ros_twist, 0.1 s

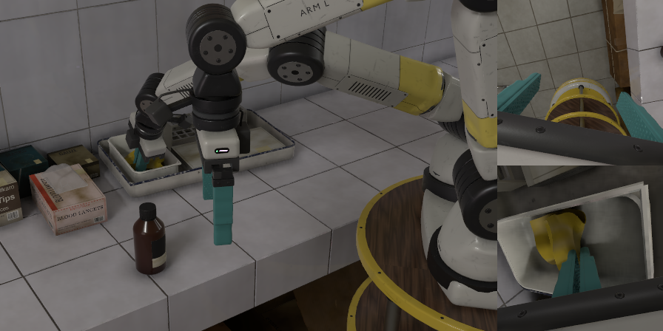R 814 -232 29, 32 -38 -87, -55 68 -50, 4. L 500 344 292, 0 0 -100, 35 -94 0, 110. Camera 313 1186 841, 14 -87 -48, -98 -17 2

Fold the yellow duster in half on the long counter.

right_twist: {linear: {x: 0.007, y: 0.001, z: 0.001}, angular: {x: -0.17, y: -0.15, z: 0.01}}
right_gripper: {position: 0.006}
left_twist: {linear: {x: -0.001, y: 0.004, z: -0.001}, angular: {x: 0.00, y: 0.00, z: 0.00}}
left_gripper: {position: 0.110}
